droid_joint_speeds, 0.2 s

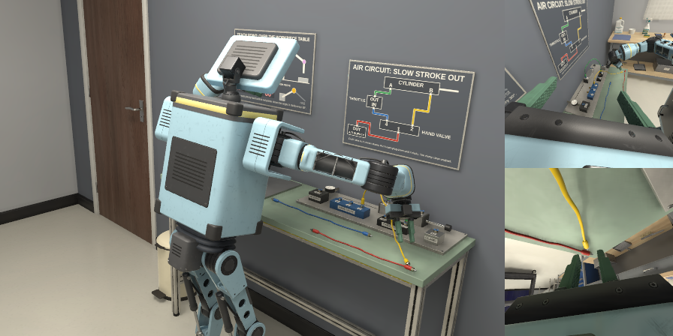R joints 82 73 -89 93 66 -104 -28, 341 -579 71, -38 -44 -81, 76 -65 0, 30. L joints 81 55 -23 122 -70 66 -17, 390 159 499, 34 -88 -32, -93 -26 -26, 110. Torso joints 498. Base. Camera -1138 -1263 812, 68 66 -31, 70 -71 2

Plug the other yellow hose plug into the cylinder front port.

[-0.14, 0.15, -0.04, 0.02, -0.03, 0.20, -0.01, 0.80, 0.01, 0.00, 0.00, 0.00, 0.00, 0.00, 0.01, 0.00, 0.000, 0.000, 0.000, 0.00]
